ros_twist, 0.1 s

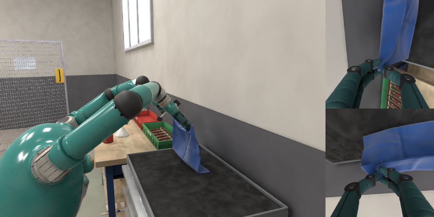R 618 -83 1178, 66 -7 -75, 13 99 2, 0, tips 0 -6 146, 12 7 148, -12 7 146. L 625 140 1199, 69 -4 -72, -72 0 -70, 0, tips 0 6 145, 12 -4 147, -12 -1 146. Camera 203 -1064 1469, 28 94 -19, 96 -29 -2

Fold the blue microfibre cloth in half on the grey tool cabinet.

right_twist: {linear: {x: -0.162, y: -0.007, z: -0.146}, angular: {x: -0.52, y: 0.42, z: -0.17}}
right_gripper: {position: 0.000}
right_thumb: {thumb_x: 0.000, thumb_y: 0.000, thumb_z: 0.000}
right_index: {index_x: 0.000, index_y: 0.000, index_z: 0.000}
right_middle: {middle_x: 0.000, middle_y: 0.000, middle_z: 0.000}
left_twist: {linear: {x: -0.157, y: 0.010, z: -0.153}, angular: {x: -0.27, y: 0.49, z: -0.35}}
left_gripper: {position: 0.000}
left_thumb: {thumb_x: 0.000, thumb_y: 0.000, thumb_z: 0.000}
left_index: {index_x: 0.000, index_y: 0.000, index_z: 0.000}
left_middle: {middle_x: 0.000, middle_y: 0.000, middle_z: 0.000}
